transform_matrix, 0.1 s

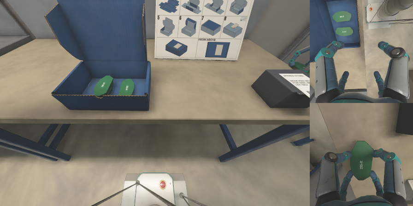R 516 -587 846, 3 2 -100, 81 59 3, 62, tips 0 -37 122, 39 0 122, 0 38 122, -37 0 123. L 335 234 1074, 0 0 -100, -76 -65 0, 101, tips 0 57 123, 57 0 123, 0 -57 123, -57 0 123. Base. Head 0 50. Camera 154 0 1069, 64 0 -77, 0 -100 0
right matrix: -0.592 0.805 0.030 0.516 0.806 0.592 0.016 -0.587 -0.005 0.033 -0.999 0.846; gripper: 0.062; thumb: 0.000 -0.037 0.122; index: 0.039 0.000 0.122; middle: 0.000 0.038 0.122; ring: -0.037 0.000 0.123
left matrix: 0.646 -0.764 -0.001 0.335 -0.764 -0.646 -0.005 0.234 0.003 0.004 -1.000 1.074; gripper: 0.101; thumb: 0.000 0.057 0.123; index: 0.057 0.000 0.123; middle: 0.000 -0.057 0.123; ring: -0.057 0.000 0.123
base: 0.000 0.000 0.000
head: 0.000 0.874

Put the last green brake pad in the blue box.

right matrix: -0.597 0.802 0.029 0.507 0.803 0.596 0.021 -0.572 0.000 0.036 -0.999 0.886; gripper: 0.047; thumb: 0.000 -0.011 0.113; index: 0.003 0.000 0.107; middle: 0.000 0.001 0.106; ring: 0.001 0.000 0.106
left matrix: 0.645 -0.764 0.000 0.334 -0.764 -0.645 -0.005 0.234 0.004 0.003 -1.000 1.074; gripper: 0.100; thumb: 0.000 0.058 0.123
